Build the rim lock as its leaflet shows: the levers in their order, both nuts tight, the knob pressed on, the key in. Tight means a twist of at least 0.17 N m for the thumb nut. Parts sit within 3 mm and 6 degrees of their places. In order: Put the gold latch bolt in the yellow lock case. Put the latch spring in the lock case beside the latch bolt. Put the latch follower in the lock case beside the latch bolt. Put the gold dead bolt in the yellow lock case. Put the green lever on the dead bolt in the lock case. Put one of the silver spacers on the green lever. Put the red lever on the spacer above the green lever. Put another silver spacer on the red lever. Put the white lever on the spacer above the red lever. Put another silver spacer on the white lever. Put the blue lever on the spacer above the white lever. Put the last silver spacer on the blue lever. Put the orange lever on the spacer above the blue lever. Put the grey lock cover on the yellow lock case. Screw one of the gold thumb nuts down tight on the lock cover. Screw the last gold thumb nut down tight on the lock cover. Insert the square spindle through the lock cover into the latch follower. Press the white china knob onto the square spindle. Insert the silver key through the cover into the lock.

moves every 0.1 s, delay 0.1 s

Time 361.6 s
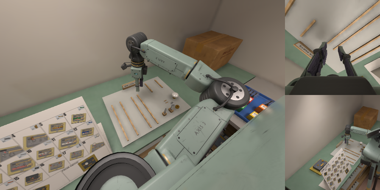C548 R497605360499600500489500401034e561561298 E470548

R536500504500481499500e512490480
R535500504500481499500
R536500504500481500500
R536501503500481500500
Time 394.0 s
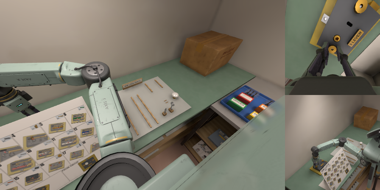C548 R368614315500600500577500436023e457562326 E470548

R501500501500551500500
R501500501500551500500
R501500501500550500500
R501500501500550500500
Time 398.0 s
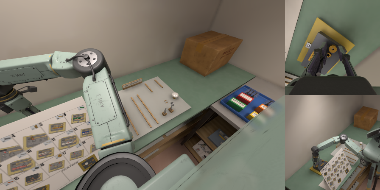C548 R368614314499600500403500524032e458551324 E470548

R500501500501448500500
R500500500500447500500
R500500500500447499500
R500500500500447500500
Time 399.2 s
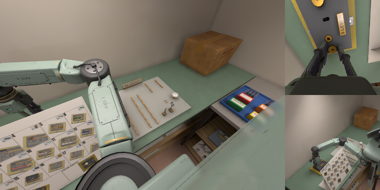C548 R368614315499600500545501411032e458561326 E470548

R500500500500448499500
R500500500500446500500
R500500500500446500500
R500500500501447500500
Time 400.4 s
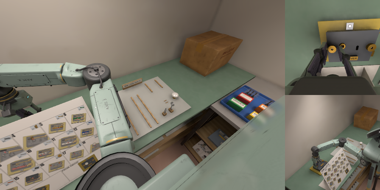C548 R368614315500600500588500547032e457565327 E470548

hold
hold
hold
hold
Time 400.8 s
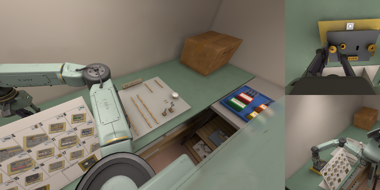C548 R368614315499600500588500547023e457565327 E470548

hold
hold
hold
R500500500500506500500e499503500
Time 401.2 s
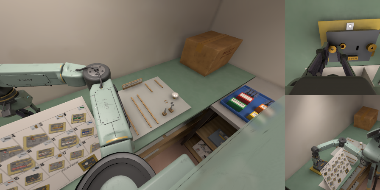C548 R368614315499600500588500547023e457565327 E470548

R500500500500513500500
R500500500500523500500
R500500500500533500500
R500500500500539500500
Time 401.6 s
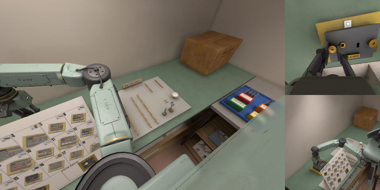C548 R368613315499600500597500525023e457564326 E470548

R500500500500542500500
R500500501500543500500
R500500501500544500500
R500500501500543500500
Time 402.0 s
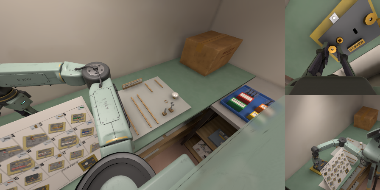C548 R368613315500600500594501466023e457563326 E470548

R500500501500544500500
R501500501500543500500
R501500501500543500500
R501500501500543500500
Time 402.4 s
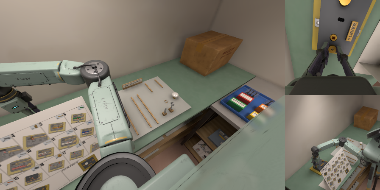C548 R368613315500600501556501417023e457560326 E470548

R501500501500543500500e501499500
R501500501500543500500
R501500501500543500500
R501500501500540500500
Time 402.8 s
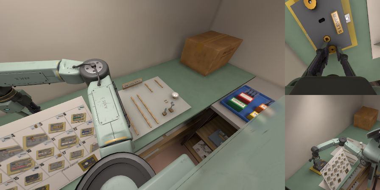C548 R368613315500600500498500400023e457559326 E470548

R501500501500534500500
R501500501500528500500
R501500501500522500500
R501500501500519500500
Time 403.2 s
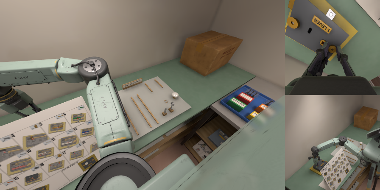C548 R368613315500600500454500411023e457557325 E470548

R501500501500517500500
R501500501500517500500
R501500501500517500500
R501500501500517500500
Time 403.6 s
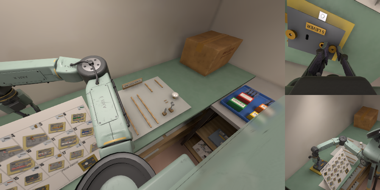C548 R368613314500600500433500426023e457556325 E470548

R501500501500517501500
R501500501500517501500
R501500500499517500500
R501500500499518500500
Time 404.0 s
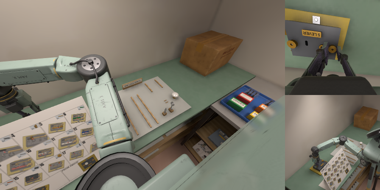C548 R368613314500600501418500443023e458555325 E470548

R501500500500518500500
R501500501500518500500
R501500501500518500500
R501500501500518500500
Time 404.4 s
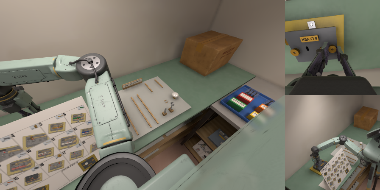C548 R368613315499600500407499464023e458554325 E470548

R501500500500518499500
R501500500500518499500
R501500500500518500500
R501500500500517500500
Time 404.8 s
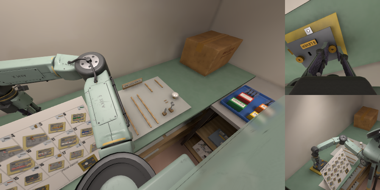C548 R368613315500600500401500488023e458553324 E470548

R501500500500517500500
R501500500500517500500
R501500500500516500500
R501500500500512499500
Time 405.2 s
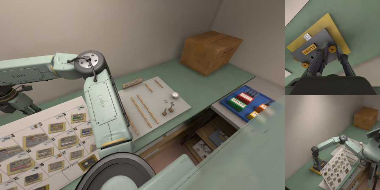C548 R368613314499600500401499511023e458551324 E470548

R501500500500508499500
hold
R501500500499502500500
hold
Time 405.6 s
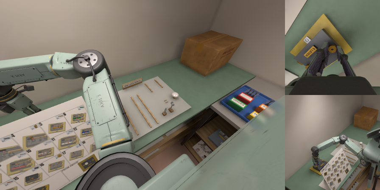C548 R368613315500600501402499520023e458551324 E470548

hold
hold
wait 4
R501500500500502500500
R501500500500504500500
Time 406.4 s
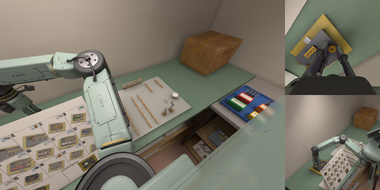C548 R368613315499600500402499521023e458551324 E470548

R501499500500507500500
R501499500500509499500
R501499499500511499500e499501501
R501500499500512500500
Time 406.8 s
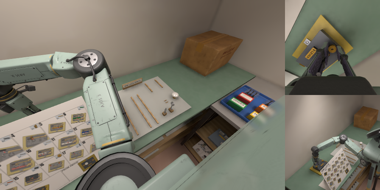C548 R368614315500600500405500532023e458551324 E470548

R501500500500512500500
R501500500500512500500
R501500500500511499500
R501500500500510500500
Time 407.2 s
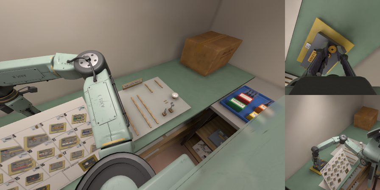C548 R368614314499600500411499546023e458551324 E470548

R501500500500508500500
R501500500500506500500
hold
hold
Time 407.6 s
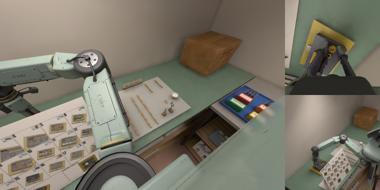C548 R368614314499600500415499553023e458551324 E470548

R501500500500501499515
R501500500500501499510
hold
hold
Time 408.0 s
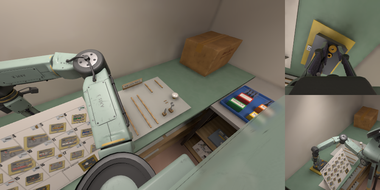C548 R368614315500600501416500554033e458551323 E470548

hold
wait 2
R500497500
R500493500
R503488502500498500500
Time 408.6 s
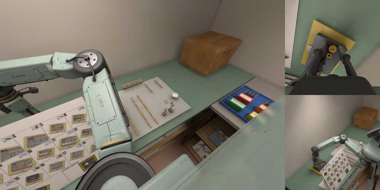C548 R368614314500600500416500554033e458550323 E470548

R508485504500496500500
R517483508500493500500
R525484511500489500500
R531488513500485500500
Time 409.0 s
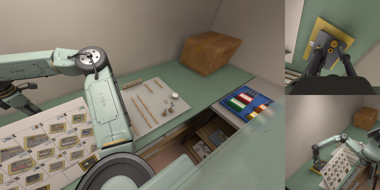C548 R373607317500600501412499547033e465547325 E470548

R534492515499483500503
R534496515499482500500
R534498515500481499500
R534499514500481499494
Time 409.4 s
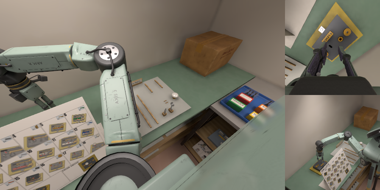C548 R387604323499600500403499524036e479547328 E470548

R534499514500481499500
R534499515500481500500
R534499514500481500500
R534500514500481499500
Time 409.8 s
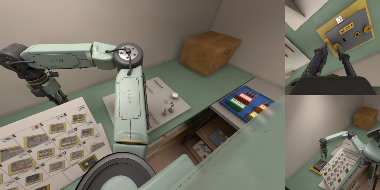C548 R401604329499600500400499496030e494549329 E470548

R534499514500481499500
R534499515500481499500
R534498514500481500497e531511498
R534499514500481499507
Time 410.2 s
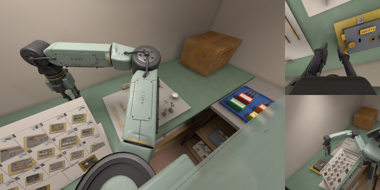C548 R415603335499600500405499469030e507552329 E470548

R534499514500481499500
R534499514500481499500
R535499515500481500500
R535500515500481500500
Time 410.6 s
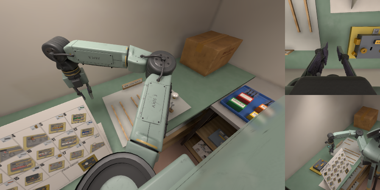C548 R429602340499600500417500444027e519555326 E470548

R535500515500481499500
R533499514500481499503
R534499514500480499497e526495486
R536500513500480500500
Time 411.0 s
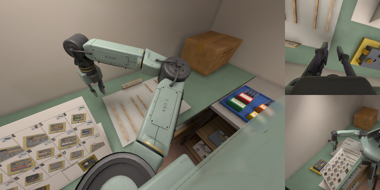C548 R444602347499600500435500424030e531557322 E470548

R538499509500481500494
R541499502500481500500e531503481
R544500495500481499500e535491473
R547500489500481499500
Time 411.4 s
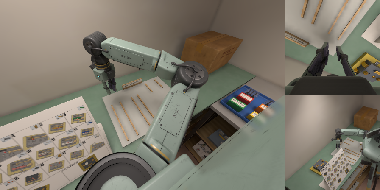C548 R460602349499600500459500409024e544556313 E470548

R548500486500481499500
R547500487500481500503e535501464
R547501488499481500503e533494460
R548500488499481499503
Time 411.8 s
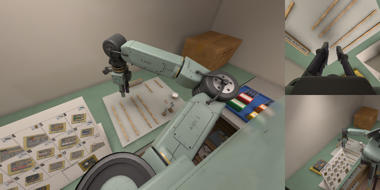C548 R480602344499600501485501401026e559556298 E470548

R548500488500481499494e528503462
R547501488500481500500e526503459
R548501487500481500500e522495454
R547500487499481499500
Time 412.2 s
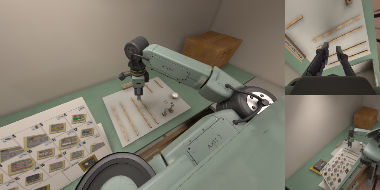C548 R499603339499600501512501401021e571557281 E470548

R547499486499481499500e516497456
R546500486500481500500e513496456
R546502486500482499500
R539506488500485499500e509506467
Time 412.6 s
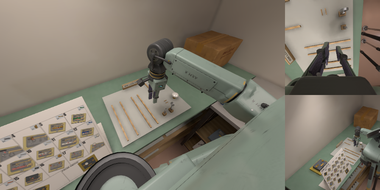C548 R519603333499600501539501408021e577558262 E470548

R531510491499489500500e506505473
R521513493
R513516495500498499500
R508514496e503512493
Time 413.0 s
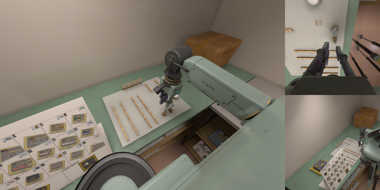C548 R531607330499600500550500414021e579561253 E470548

R504509498e503514498
R502504499
hold
hold
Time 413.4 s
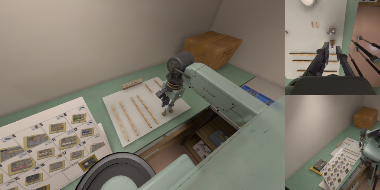C548 R532610329500600500551500414021e580565253 E470548

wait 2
R500501500
R500503500
R501506501
R501509501499501500497
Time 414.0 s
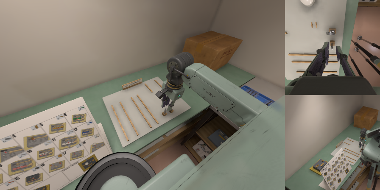C548 R532611329500600500551500414021e580565253 E470548

R501511501
R500511501500500500497
R500510500
R500509500
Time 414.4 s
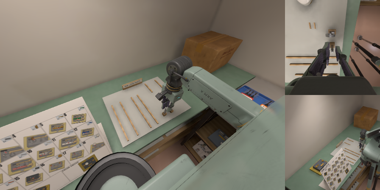C548 R533616329500600500550500414017e580567253 E470548

R500507500
R500505500
R500502500500500500503
hold
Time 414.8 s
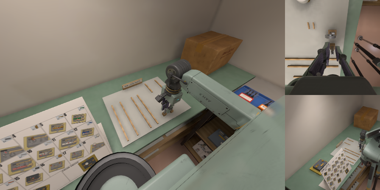C548 R533618329500600500550500414017e580568253 E470548

hold
R500500500500500500496
hold
hold
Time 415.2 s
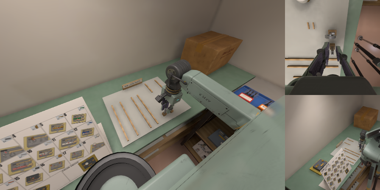C548 R533618329500600500550500414019e580568253 E470548

hold
hold
R500500500500500500484
hold
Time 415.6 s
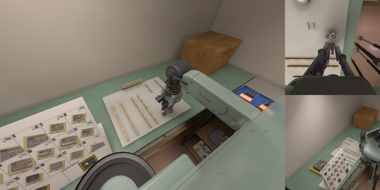C548 R533618329500600500550500414013e580568253 E470548

hold
hold
hold
hold
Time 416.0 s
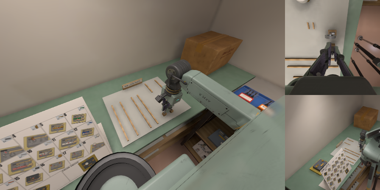C548 R533618329500600500550500414007e580568253 E470548

hold
hold
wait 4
R500499500
R500497500
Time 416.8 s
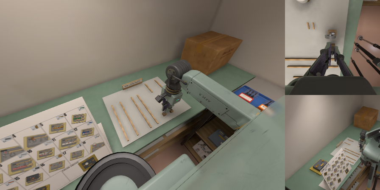C548 R533618329500600500550500414007e580568253 E470548

R500495500
R500493500
R500493500
R500492500
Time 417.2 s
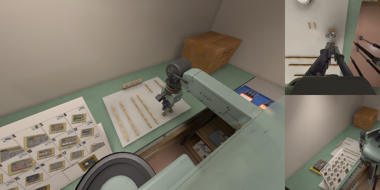C548 R533616329500600500550500414007e580567253 E470548

R500492500
R500491500
R500492500
R500493500
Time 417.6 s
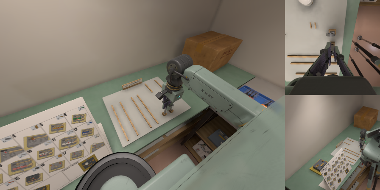C548 R533612329500600500550500414007e580565253 E470548

R500495500
R500497500
hold
hold
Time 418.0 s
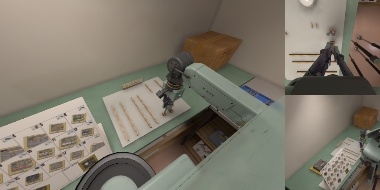C548 R533611329500600500550500414007e580565253 E470548

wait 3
R498496501
R495491502
R489484504e494476506
R482480506e491468510
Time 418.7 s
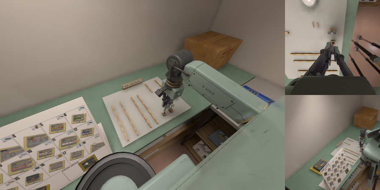C548 R530607330500600500550499414007e579560255 E470548

R472482509
R462487512
R454492515
R449495516e485492545
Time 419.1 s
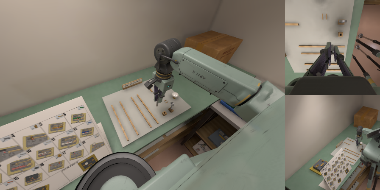C548 R516601335501600499550499414007e574551267 E470548

R447496516
R446496516
R446496516
R446496515
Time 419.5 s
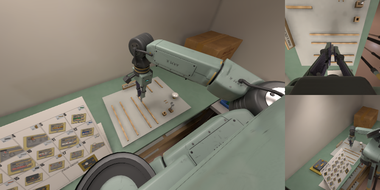C548 R493599341501600499550499414007e564547287 E470548

R447497516
R447497516
R446496517e463500540
R447496516
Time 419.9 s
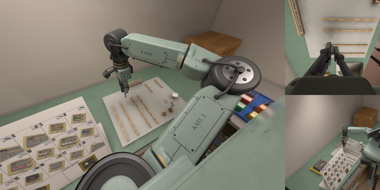C548 R471598348501600499550499414007e549544304 E470548

R447497513
R447497508
R447498498e461505528
R449500489e465512526
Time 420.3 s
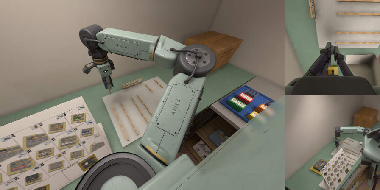C548 R449597351501600499550499414007e532544317 E470548

R449501482
R448501478
R449501477
R450501478
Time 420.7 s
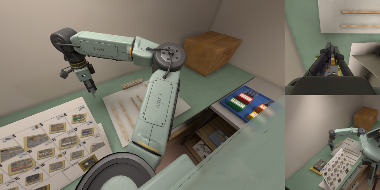C548 R428598343501600500550499414007e515545324 E470548

R449500478
R449500478
R448500477
R448501477e451513507
